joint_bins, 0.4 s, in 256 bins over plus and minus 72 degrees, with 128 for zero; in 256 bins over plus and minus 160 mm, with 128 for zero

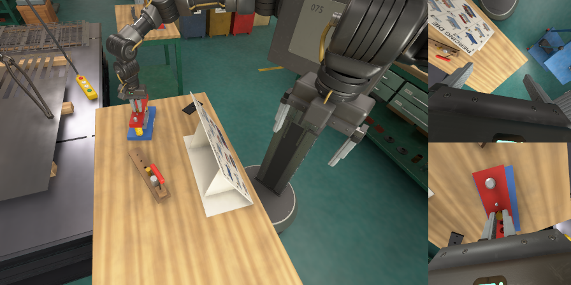R joints 74 59 -102 67 -63 2 -127, 491 -575 971, 0 0 -100, 72 -69 1, 15. L joints 122 17 -102 97 -84 30 168, 510 132 1336, -1 0 -100, 0 100 0, 110. Torso joints 942. Base. Camera 844 169 1635, -52 -40 -76, -67 74 6

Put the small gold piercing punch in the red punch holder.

128 127 128 126 128 129 127 75 128 128 128 128 128 128 128 255 128 128 128 128
